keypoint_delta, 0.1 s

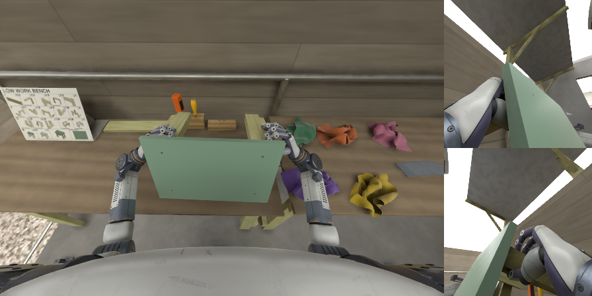R 149 404 339, -100 1 1, -1 -93 37, 29, tips 13 8 124, 22 51 107, 3 54 106, -14 93 121, -26 82 111. L -177 414 342, 100 2 0, -2 92 -38, 32, tips 15 -19 126, 24 -64 124, 5 -66 123, -13 -86 122, -27 -85 110. Base. Head 0 52. Camera 700, 0 79 61, 100 0 0

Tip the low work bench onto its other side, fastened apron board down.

R496497497499482506500511495t509549483i498488493m502489494r502493501l499504498 L505493497502483505500510493t508447477i497516494m500513495r500500500l500499499 B500500500 E499500
